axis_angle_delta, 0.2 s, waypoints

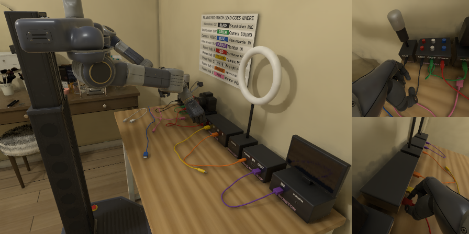R 573 42 50, 38 4 -92, 7 -100 -2, 5, tips 13 33 124, 15 61 125, 7 45 63, -10 43 56, -22 42 51. L 447 344 100, 11 -29 -95, -76 -64 11, 9, tips 17 -29 107, 18 -64 108, 6 -44 74, -10 -40 66, -21 -39 59. Base. Camera 131 -900 567, 27 87 -43, 96 -29 0

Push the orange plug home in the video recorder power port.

right position: -0.4 0.0 -0.1; rotation: -0.17 0.29 0.94 0.5; gripper: 0.0; thumb: 0.5 2.9 -1.2; index: 0.6 -2.9 -1.4; middle: 0.0 -0.1 0.1; ring: 0.0 0.0 0.0; little: 0.0 0.0 0.0
left position: 0.0 0.0 0.0; rotation: 0.86 -0.45 0.23 0.1; gripper: 0.9; thumb: 0.0 0.0 0.0; index: 0.0 0.0 0.0; middle: 0.0 0.0 0.0; ring: 0.0 0.0 0.0; little: 0.0 0.0 0.0
base: 0.0 0.0 0.0
